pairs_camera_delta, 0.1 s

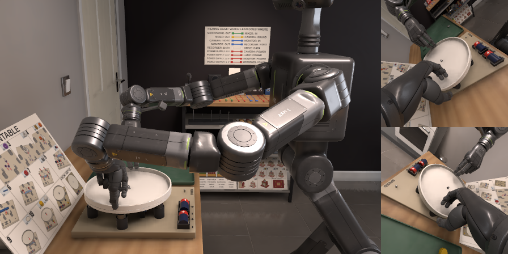R -180 115 1060, 1 96 29, -2 29 -96, 36, tips 15 21 124, 24 72 125, 6 72 125, -10 40 66, -21 39 60. L -185 182 827, 1 96 28, -1 28 -96, 41, tips 15 -19 125, 24 -76 125, 6 -75 125, -10 -40 66, -21 -39 59. Base. Camera 524, 1 -96 -28

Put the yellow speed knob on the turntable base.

R: position x=+4 y=-21 z=+5 rotation rx=+0.2 ry=+0.0 rz=+0.8 thumb thumb_x=+0 thumb_y=+0 thumb_z=+0 index index_x=+0 index_y=+0 index_z=+0 middle middle_x=+0 middle_y=+0 middle_z=+0 ring ring_x=+0 ring_y=+1 ring_z=+0 little little_x=+0 little_y=+0 little_z=-1 | L: position x=-1 y=-19 z=+4 rotation rx=+0.0 ry=-2.4 rz=+0.1 grip=+1 thumb thumb_x=+0 thumb_y=+0 thumb_z=+0 index index_x=+0 index_y=+0 index_z=+0 middle middle_x=+0 middle_y=+0 middle_z=+0 ring ring_x=+0 ring_y=+0 ring_z=-1 little little_x=+0 little_y=+0 little_z=+0 | base forward=+0 left=+0 turn_left=+0.0
